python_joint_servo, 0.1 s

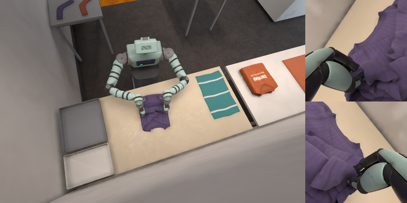R joints 90 50 -58 94 91 -98 84, 625 -107 90, -10 -1 -99, 99 13 -10, 0, tips 15 37 103, 18 50 106, 2 48 105. L joints 81 40 -41 92 87 -114 87, 630 104 93, -10 1 -99, -99 8 10, 0, tips 15 -37 102, 19 -50 106, 3 -48 104. Torso joints 136. Base. Camera 1003 -116 1430, -33 8 -94, 17 98 3
right.servo_j([1.569, 0.871, -1.004, 1.644, 1.580, -1.706, 1.473])
right.gripper.move(0.000)
right.move_thumb(0.015, 0.037, 0.103)
right.move_index(0.018, 0.050, 0.106)
right.move_middle(0.002, 0.048, 0.105)
left.servo_j([1.418, 0.706, -0.715, 1.604, 1.510, -1.996, 1.517])
left.gripper.move(0.000)
left.move_thumb(0.015, -0.037, 0.102)
left.move_index(0.019, -0.050, 0.106)
left.move_middle(0.003, -0.048, 0.104)
torso.move(0.136)
base.move(0.000, 0.000, 0.000)

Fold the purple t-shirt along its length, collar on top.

right.servo_j([1.572, 0.828, -1.013, 1.542, 1.621, -1.708, 1.413])
right.move_thumb(0.018, 0.065, 0.086)
right.move_index(0.016, 0.025, 0.093)
right.move_middle(0.004, 0.036, 0.099)
left.servo_j([1.430, 0.670, -0.722, 1.498, 1.527, -1.983, 1.457])
left.move_thumb(0.017, -0.064, 0.086)
left.move_index(0.016, -0.027, 0.094)
left.move_middle(0.004, -0.038, 0.099)
